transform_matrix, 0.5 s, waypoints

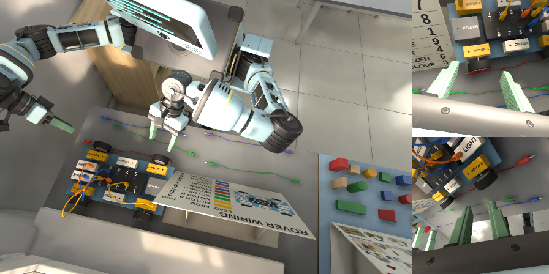R 570 -246 908, -6 51 -86, -30 -83 -47, 25. L 506 57 907, 51 -12 -85, -23 -97 0, 65. Base. Camera 713 252 1565, -38 -9 -92, -34 94 5
right matrix: 0.951 -0.304 -0.060 0.570 -0.232 -0.826 0.514 -0.246 -0.206 -0.475 -0.856 0.908; gripper: 0.025
left matrix: 0.826 -0.234 0.512 0.506 -0.200 -0.972 -0.121 0.057 0.526 -0.003 -0.850 0.907; gripper: 0.065
base: 0.000 0.000 0.000

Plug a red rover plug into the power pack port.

right matrix: 0.628 -0.770 -0.114 0.565 -0.571 -0.555 0.605 -0.278 -0.529 -0.314 -0.788 0.877
left matrix: 0.830 -0.241 0.502 0.499 -0.205 -0.970 -0.126 0.061 0.518 0.002 -0.856 0.904
